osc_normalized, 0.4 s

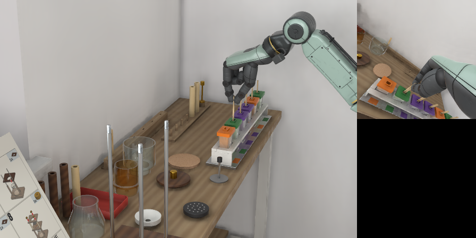R 353 313 165, 17 8 -98, 68 71 17, 0, tips 20 48 148, 22 64 150, 8 54 76, -14 52 67. Base. Camera -1054 955 681, 88 -30 -35, -32 -95 1

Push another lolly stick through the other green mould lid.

[0.001, 0.001, -0.058, 0.000, 0.000, 0.000, 1.00, 0.000, 0.000, 0.000, 0.000, 0.000, 0.000, 0.000, 0.000, 0.000, 0.000, 0.000, 0.000, 0.000, 0.000, 0.000]
